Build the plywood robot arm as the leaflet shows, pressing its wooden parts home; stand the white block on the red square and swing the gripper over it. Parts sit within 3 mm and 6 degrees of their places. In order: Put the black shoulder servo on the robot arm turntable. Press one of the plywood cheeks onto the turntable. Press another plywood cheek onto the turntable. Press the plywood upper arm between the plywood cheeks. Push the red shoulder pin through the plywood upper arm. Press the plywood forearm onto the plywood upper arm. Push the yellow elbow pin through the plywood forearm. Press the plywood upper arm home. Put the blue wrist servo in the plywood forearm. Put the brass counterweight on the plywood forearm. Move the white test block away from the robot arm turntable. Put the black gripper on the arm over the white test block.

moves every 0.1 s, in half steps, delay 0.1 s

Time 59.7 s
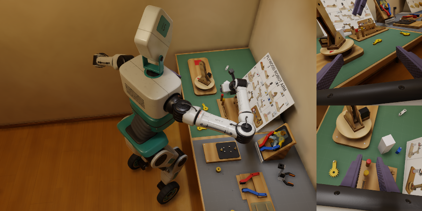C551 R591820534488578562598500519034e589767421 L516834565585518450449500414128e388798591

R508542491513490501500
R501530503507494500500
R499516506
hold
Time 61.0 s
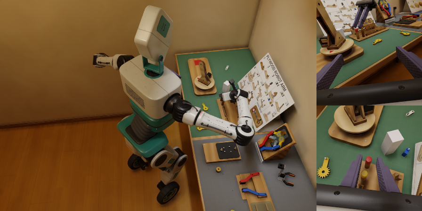C551 R591835540482572567597500526034e589773422 L516834565585518450449500414128e388798592

hold
hold
hold
R500500500500500500466
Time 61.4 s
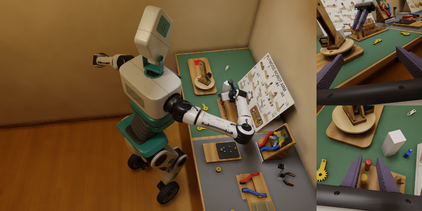C551 R590837542482572567597500526034e590774424 L516834565585518450449500414128e388798592

hold
hold
hold
hold
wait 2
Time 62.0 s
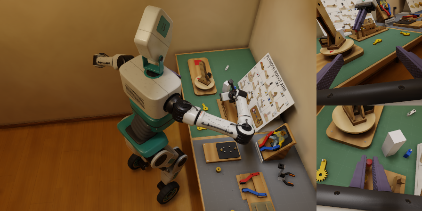C551 R590837542482572567597500526014e590774424 L516834565585518450449500414128e388798592

hold
R500494500
R500484500
R500474500
R500468500
R500464500
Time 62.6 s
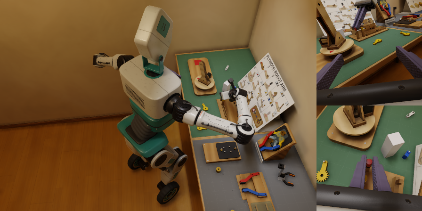C551 R590834542482572567597500526014e590773423 L516834565585518450449500414128e388798592

R500462500
R500466500
R500474500
R500486500
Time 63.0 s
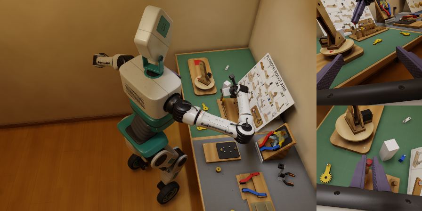C551 R590826542482572567597500526014e589771423 L516834565585518450449500414128e388798592

hold
hold
hold
R495480509500490493500
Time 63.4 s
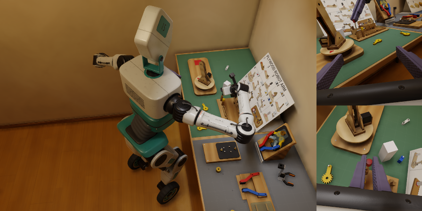C551 R590824542482572567597500526014e589770422 L516834565585518450449500414128e388798592

R489462517499480483500
R484468526496466472500
R477484533497454463500
R473494535498448461500
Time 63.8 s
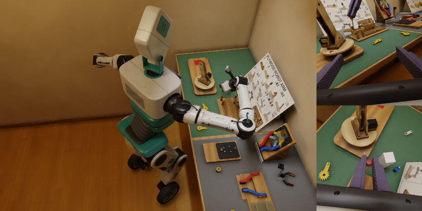C551 R587819546481576562588485544014e591768427 L516834565585518450449500414128e388798592

R473502533498448461500
R470506526496450460500e512484552
R465510518497452458500
R463510510499452457500
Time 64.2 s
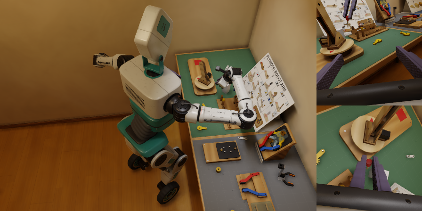C551 R581819552483583554556464574014e595766440 L516834565585518450449500414128e388798592

R461512502496452457500
R459514494495454455500
R456518487495456455500
R457516485495456455500
